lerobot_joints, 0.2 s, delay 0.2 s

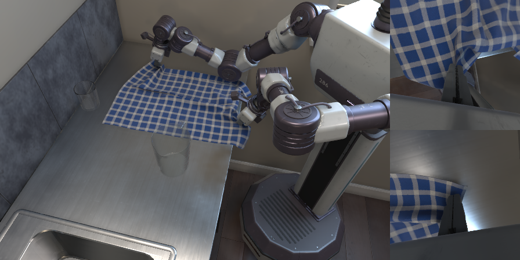R joints 21 32 39 84 7 -104 -9, 409 -685 5, 10 -30 -95, -72 -68 14, 0. L joints 88 -16 -104 110 -62 -24 -39, 302 -214 9, 10 -39 -92, -94 -33 4, 2. Torso joints 767. Camera 837 350 869, -33 -55 -76, -85 52 0
{"right_j1.pos": 21.0, "right_j2.pos": 32.5, "right_j3.pos": 39.5, "right_j4.pos": 83.8, "right_j5.pos": 7.3, "right_j6.pos": -103.8, "right_j7.pos": -9.1, "right_grip.pos": 0, "left_j1.pos": 87.9, "left_j2.pos": -16.2, "left_j3.pos": -103.6, "left_j4.pos": 110.0, "left_j5.pos": -61.9, "left_j6.pos": -24.2, "left_j7.pos": -38.8, "left_grip.pos": 2, "t1.pos": 766.8}

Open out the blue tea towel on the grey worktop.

{"right_j1.pos": 20.1, "right_j2.pos": 32.0, "right_j3.pos": 39.7, "right_j4.pos": 85.5, "right_j5.pos": 7.5, "right_j6.pos": -105.0, "right_j7.pos": -9.1, "right_grip.pos": 0, "left_j1.pos": 87.9, "left_j2.pos": -16.0, "left_j3.pos": -103.7, "left_j4.pos": 111.0, "left_j5.pos": -62.3, "left_j6.pos": -24.6, "left_j7.pos": -38.1, "left_grip.pos": 5, "t1.pos": 766.8}
